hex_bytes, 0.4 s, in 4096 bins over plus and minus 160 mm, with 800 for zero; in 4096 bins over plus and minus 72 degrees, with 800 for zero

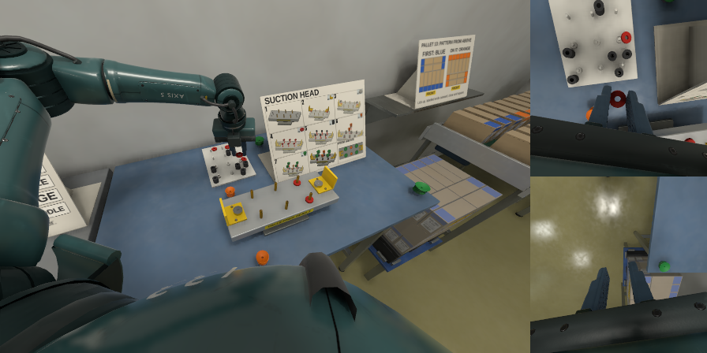R 480 176 165, 0 100 0, -58 0 82, 29. L -83 353 452, -1 97 25, 100 0 4, 22. Base. Head 15 46. Camera 1339, 0 72 69, 100 0 0

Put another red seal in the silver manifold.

800800800800800800BD14C2AC7614800800800FFF800800800800800
